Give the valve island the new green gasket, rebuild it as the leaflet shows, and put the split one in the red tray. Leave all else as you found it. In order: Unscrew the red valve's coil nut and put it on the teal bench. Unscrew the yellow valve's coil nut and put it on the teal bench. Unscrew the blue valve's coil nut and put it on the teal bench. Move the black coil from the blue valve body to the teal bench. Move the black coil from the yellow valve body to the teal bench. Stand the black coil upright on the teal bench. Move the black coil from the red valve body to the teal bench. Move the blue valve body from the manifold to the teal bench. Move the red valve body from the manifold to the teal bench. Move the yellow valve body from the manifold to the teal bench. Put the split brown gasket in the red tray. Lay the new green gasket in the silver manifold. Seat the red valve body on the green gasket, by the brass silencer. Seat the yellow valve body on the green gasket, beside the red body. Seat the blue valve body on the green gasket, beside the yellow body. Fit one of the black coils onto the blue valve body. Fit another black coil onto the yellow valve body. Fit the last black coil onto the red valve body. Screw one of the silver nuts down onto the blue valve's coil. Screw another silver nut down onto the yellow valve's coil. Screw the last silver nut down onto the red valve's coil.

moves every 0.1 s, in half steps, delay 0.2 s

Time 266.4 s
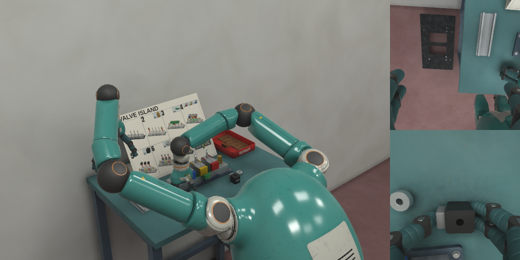C526 R482748604500600500417500445040t500471646i512528647m488528647e543678645 L428687579500600501579499561126t500575645i512426647m488426647e440664514

R502440504
R504430514
R506426526500496500500
R509432539500474500500e525476508
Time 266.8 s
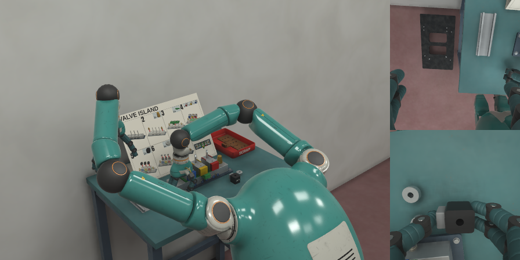C526 R482739604500600500417500445040t500471646i512528647m488528647e545674644 L428687579500600501579499561126t500575645i512426647m488426647e440664514

R512442550500448500500e528486516
R516450567500422500500e531502529
R520454581502404501500e534512537
R523458593502396501500e536514538
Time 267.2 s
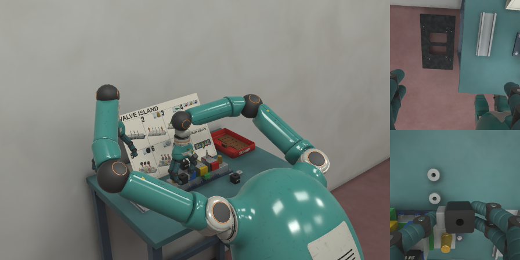C526 R484723614500600500435500424040t500471646i512528647m488528647e552670648 L428687579500600501579499561126t500575645i512426647m488426647e440664514

R525460600501398498500e537514534
R526462602501400498500e535512530
R523466596502402501500e530512526
R519482582502414501500e524512521
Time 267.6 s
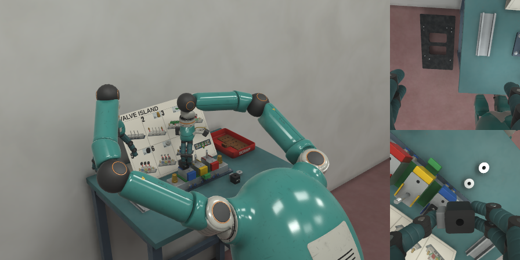C526 R489714635500600500504500400040t500471646i512528647m488528647e560673656 L428687579500600501579499561126t500575645i512426647m488426647e440664514

R517502563500430500500e521508515
R510522538501458498500e518502510
R504532517e516504509
R500524506502498501500
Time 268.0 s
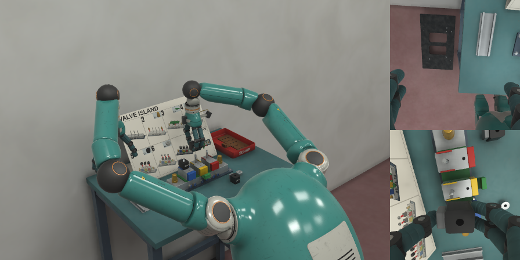C526 R494711651500600499558499419040t500471646i512528647m488528647e565674660 L428687579500600501579499561126t500575645i512426647m488426647e440664514

R500510503
hold
hold
hold
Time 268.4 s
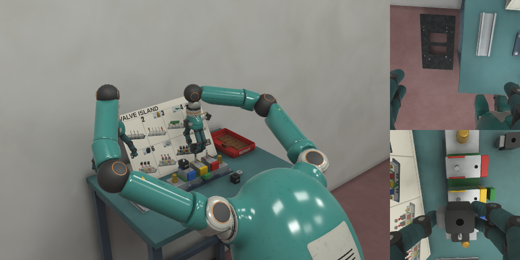C526 R494716652500600500561500421040t500471646i512528647m488528647e566675661 L428687579500600501579499561126t500575645i512426647m488426647e440664514

R498502499500498500500
R500506497
R500510497500496500500
R500510500500496500500
R500510500
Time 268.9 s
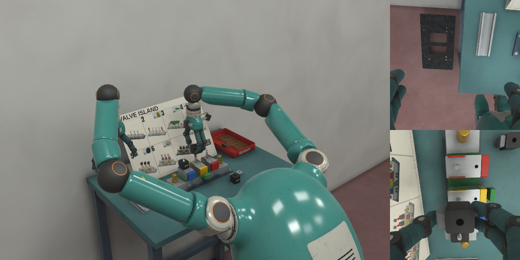C526 R494716652500600500561500421040t500471646i512528647m488528647e566676661 L428687579500600501579499561126t500575645i512426647m488426647e440664514

R500510500500498500500
R500510500
R500510500
R500510500
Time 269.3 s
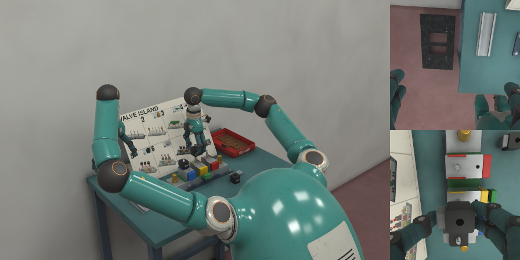C526 R494719652500600500563500423040t500471646i512528647m488528647e566677661 L428687579500600501579499561126t500575645i512426647m488426647e440664514

R500510500
R500510500
R500510500
R500510500
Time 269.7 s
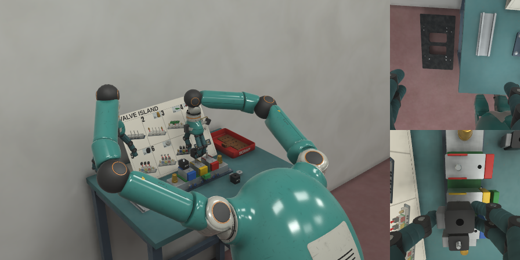C526 R494721652500600500564500423040t500471646i512528647m488528647e566678662 L428687579500600501579499561126t500575645i512426647m488426647e440664514

R500510500
R500510500
R500510500
R500510500
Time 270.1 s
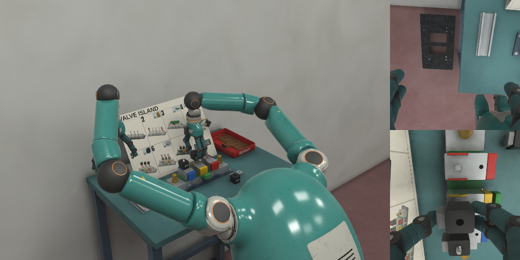C526 R494724652500600500563500423040t500471646i512528647m488528647e566680663 L428687579500600501579499561126t500575645i512426647m488426647e440664514

R500510500
R500510500
R500510500
R500510500
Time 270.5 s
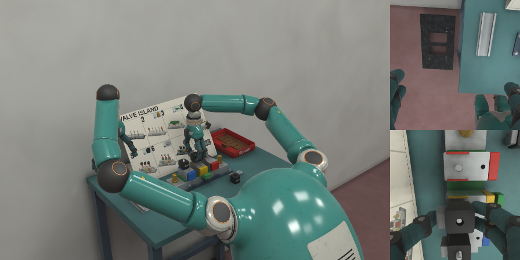C526 R494726652500600500563500423040t500471646i512528647m488528647e566680663 L428687579500600501579499561126t500575645i512426647m488426647e440664514

R500510500
R500508500
R500504500
hold
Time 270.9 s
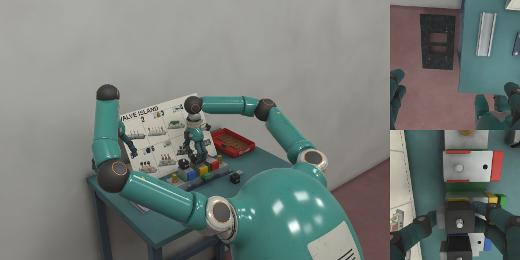C526 R494728652500600500564500423040t500471646i512528647m488528647e566682664 L428687579500600501579499561126t500575645i512426647m488426647e440664514

hold
R500504500t500509497i500493498m500492498
Rt500501500i500499500m500499500
Rt500499500i500501500m500501500
R500500500t500498500i500503500m500503500
R500484500t500497500i500504500m500504500e501488496
R503464500t500493500i500507500m500507500e502476491
R515446497t500491500i500509500m500509500
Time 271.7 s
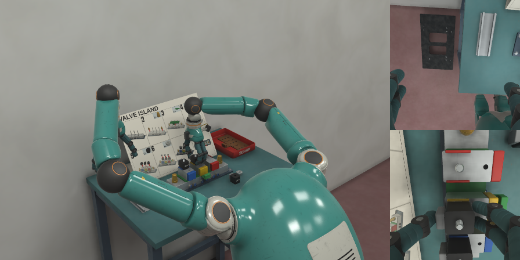C526 R494727652500600500563500423046t500468646i512531647m488530647e566681663 L428687579500600501579499561126t500575645i512426647m488426647e440664514

R532440493i500507500
R562456490500502500500
R590480485i500501500
R605500482500504500500e594492523
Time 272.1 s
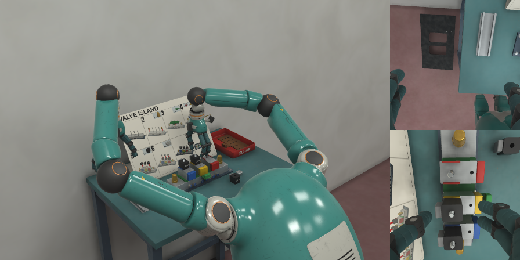C526 R501716650500600500563500422062t500460646i512539647m488539647e572676664 L428687579500600501579499561126t500575645i512426647m488426647e440664514

R608512479e599496519
R601528481498504499500e592508516
R590544485e579518513
R567564489e562526511
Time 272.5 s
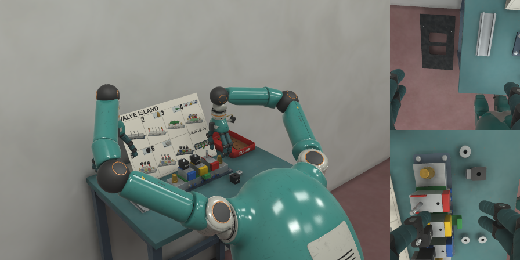C526 R521717647499600501561501421063t500459646i512539647m488539647e588675667 L428686579500600501579499561126t500575645i512426647m488426647e440664514

R543572492e542528510
R522566495e522524508
R510548498
R503526500
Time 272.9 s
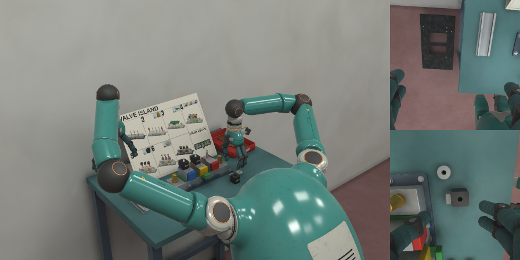C526 R534733644500600500561500421063t500459646i512539647m488539647e604681670 L428687579500600501579499561126t500575645i512426647m488426647e440664514

hold
hold
hold
R500514500500502500500t500505500i500495500m500495500
R499528502
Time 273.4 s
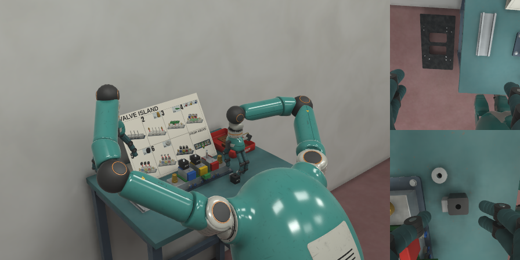C526 R535736644500600500561500421063t500459646i512539647m488539647e604682671 L428687579500600501579499561126t500575645i512426647m488426647e440664514

R499538502t500505500i500495500m500495500
R500542500t500505500i500495500m500495500
R501536498t500505500i500495500m500495500
R500528500t500506500i500495500m500494500
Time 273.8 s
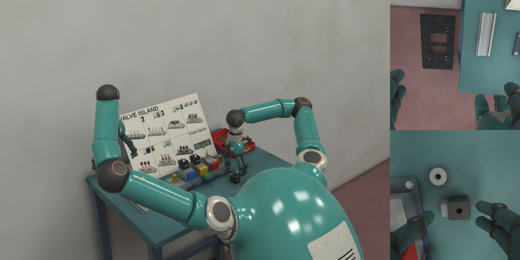C526 R534742645500600500560500420053t500464646i512535647m488534647e604686672 L428687579500600501579499561126t500575645i512426647m488426647e440664514

R500516500t500506500i500495500m500494500
Rt500506500i500495500m500494500
Rt500502500i500499500m500499500
Rt500507498i500495499m500495499
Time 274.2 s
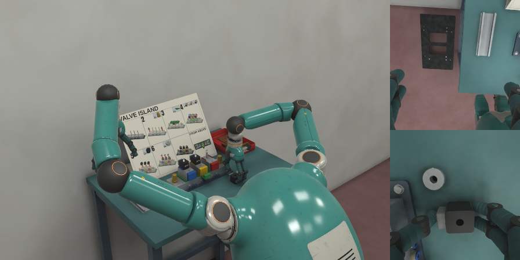C526 R535747644500600500560500420043t500470646i512530647m488530647e603687673 L428687579500600501579499561126t500575645i512426647m488426647e440664514

Rt500513496i500491498m500490497
Rt500517494i500488496m500487496
Rt500516495i500488497
Rt500516495i500487497m500486497
R500498500
R500486500
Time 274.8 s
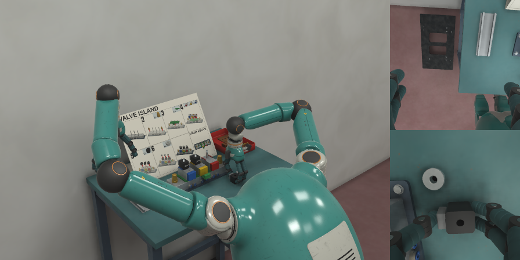C526 R535747644500600500560500420040t500472645i512529646m488528647e603687673 L428687579500600501579499561126t500575645i512426647m488426647e440664514

R500472500
R500456500
R500442500e501472490
R499434502e499468489
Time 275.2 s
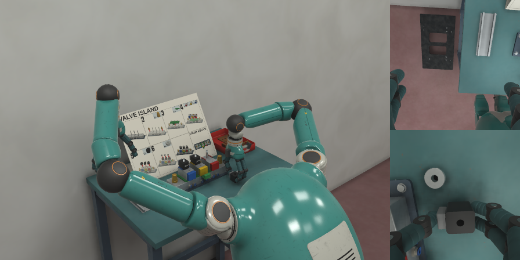C526 R535743644500600500560500420040t500472645i512529647m488528647e604685672 L428687579500600501579499561126t500575645i512426647m488426647e440664514

R496434502e495472490
R486430507e487474491
R477428514501500498500e477472490
R462430523
